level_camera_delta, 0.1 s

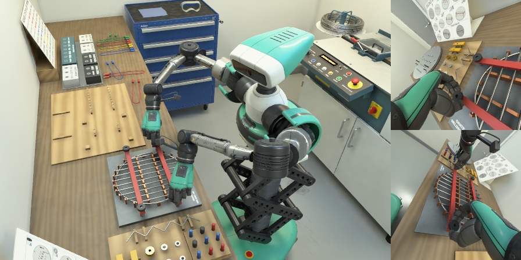R -154 903 1048, -1 100 0, 0 0 -100, 22, tips 15 30 124, 24 66 125, 6 67 125, -10 40 60, -21 40 54. L -51 902 744, 0 100 0, 24 -1 97, 20, tips 16 -29 124, 24 -63 125, 6 -65 125, -10 -40 61, -21 -40 55. Base. Camera 965, 1 63 78, 100 -1 0

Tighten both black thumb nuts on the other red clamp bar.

R500499499499544500484t502520493i499491497m499490496r500501498l500501498 L501499500500544500485t500475491i498511496m500512495r500499497l500499498 B500500500
